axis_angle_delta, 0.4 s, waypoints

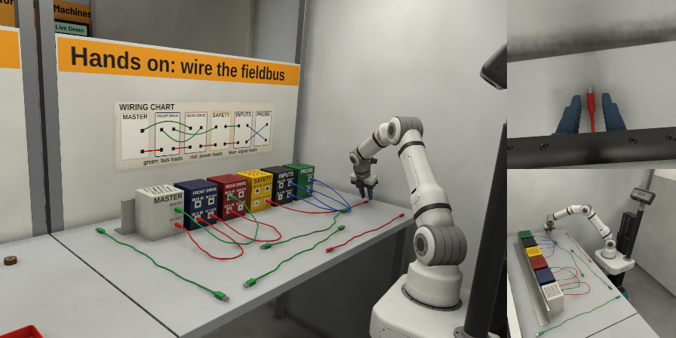R 487 -536 35, -7 -47 -88, -99 14 0, 28. Base. Camera -142 1169 510, 59 -78 -21, -79 -61 6

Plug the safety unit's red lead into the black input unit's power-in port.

position: 0.3 0.3 -0.7
